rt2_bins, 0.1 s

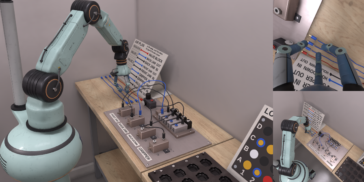R 492 179 76, -3 -14 -99, 17 98 -14, 35, tips 0 -41 147, 15 9 147, -15 9 146. Camera -279 -1015 755, 53 73 -44, 81 -59 -2

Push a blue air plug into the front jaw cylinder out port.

0 128 128 117 128 128 128 193 128 128 128 128 128 128 128 128 128
